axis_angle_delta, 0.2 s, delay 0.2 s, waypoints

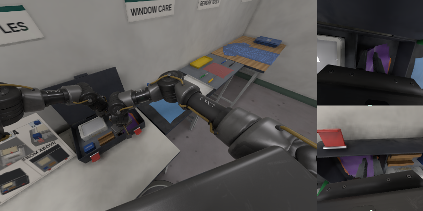R 515 95 57, 25 15 -96, -52 85 0, 18. L 656 150 68, 32 -13 -94, 23 -95 21, 18. Base. Head -17 48. Camera 126 -22 665, 64 -20 -75, -29 -96 0

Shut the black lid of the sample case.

right position: 0.9 -1.6 6.6; rotation: -0.46 -0.09 0.88 7.1
left position: -2.6 1.7 6.0; rotation: 0.42 0.13 -0.90 0.6
base: 0.0 0.0 0.0
head: 0.1 0.0
